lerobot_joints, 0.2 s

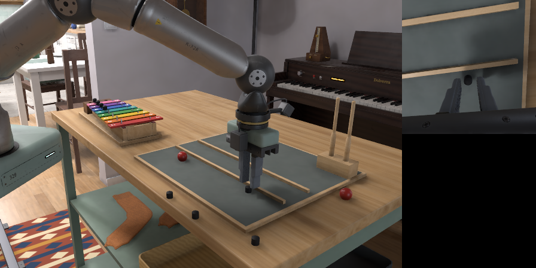R joints 8 55 22 68 -20 61 -34, 692 42 840, 0 0 -100, 75 -66 0, 24. Torso joints 465. Base. Camera 776 -671 1186, -24 91 -32, 97 26 0
{"j1.pos": 7.9, "j2.pos": 54.6, "j3.pos": 21.5, "j4.pos": 68.0, "j5.pos": -20.0, "j6.pos": 61.1, "j7.pos": -33.8, "grip.pos": 22, "t1.pos": 465.4, "forward.pos": 0.0, "left.pos": 0.0, "turn_left.pos": 0.0}

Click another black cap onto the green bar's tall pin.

{"j1.pos": 7.7, "j2.pos": 55.6, "j3.pos": 21.2, "j4.pos": 68.3, "j5.pos": -20.2, "j6.pos": 59.6, "j7.pos": -33.4, "grip.pos": 22, "t1.pos": 465.4, "forward.pos": 0.0, "left.pos": 0.0, "turn_left.pos": 0.0}
